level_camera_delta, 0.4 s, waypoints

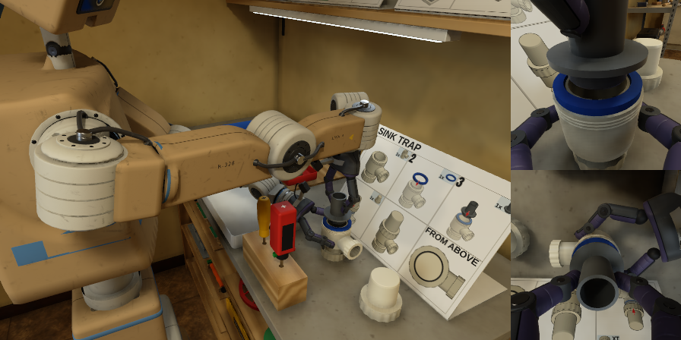R 192 472 717, 0 100 1, -41 0 91, 28, tips 0 -21 145, 0 23 146. L 197 564 718, 77 26 -59, -61 0 -79, 62, tips 0 42 146, 0 -36 146. Base. Camera 624, -1 47 88, 100 1 0

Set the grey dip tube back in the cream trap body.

R500502500500500500486t500528487i500459477 L500500500501500501485t500467492i500546482 B500500500
